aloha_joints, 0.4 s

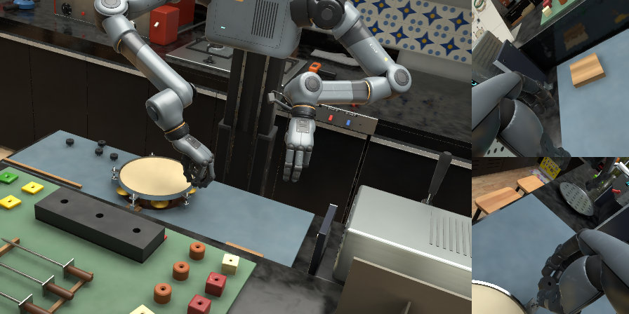R joints 62 42 -85 95 91 -36 -34, 503 16 105, 0 0 -100, -1 100 0, 18, tips 17 29 123, 25 63 124, 6 65 124, -14 42 57. L joints -6 57 -32 135 4 -77 71, 444 251 183, 2 2 -100, -96 -27 -3, 64, tips 16 -6 124, 27 -87 125, 6 -87 124, -13 -41 67. Torso joints 939. Base. Camera 1590 374 815, -85 -20 -48, -30 94 14
[-0.112, 0.991, -0.565, 2.354, 0.065, -1.337, 1.237, 0.67, 0.016, -0.006, 0.124, 0.027, -0.087, 0.125, 0.006, -0.087, 0.124, -0.013, -0.041, 0.067, 1.086, 0.729, -1.485, 1.667, 1.593, -0.636, -0.595, 0.19, 0.017, 0.029, 0.123, 0.025, 0.063, 0.124, 0.006, 0.065, 0.124, -0.014, 0.042, 0.057, 0.939, 0.000, 0.000, 0.000]

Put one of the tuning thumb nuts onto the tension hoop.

[-0.113, 0.991, -0.565, 2.355, 0.065, -1.336, 1.237, 0.67, 0.016, -0.007, 0.124, 0.027, -0.087, 0.125, 0.006, -0.088, 0.125, -0.013, -0.041, 0.067, 1.062, 0.625, -1.368, 1.426, 1.872, -0.927, -1.172, 0.04, 0.018, 0.038, 0.121, 0.025, 0.059, 0.123, 0.006, 0.061, 0.123, -0.013, 0.042, 0.057, 0.939, 0.000, 0.000, 0.000]
